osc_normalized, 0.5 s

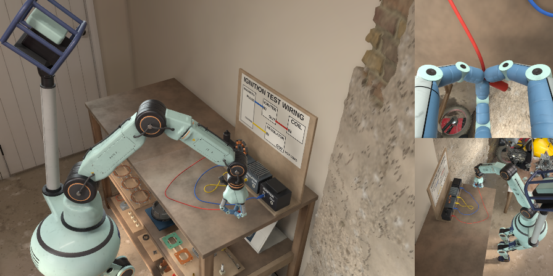R 444 -303 66, 2 -1 -100, 88 -48 2, 3, tips 0 -8 131, 9 4 132, -9 3 132. Base. Camera -294 -1181 1258, 46 67 -59, 83 -56 1

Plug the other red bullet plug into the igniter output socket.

[0.294, -0.075, -0.055, -0.009, -0.032, 0.500, 1.00, 0.000, 0.000, 0.000, 0.000, 0.000, 0.000, 0.000, 0.000, 0.000, 0.000, 0.000, 0.000]
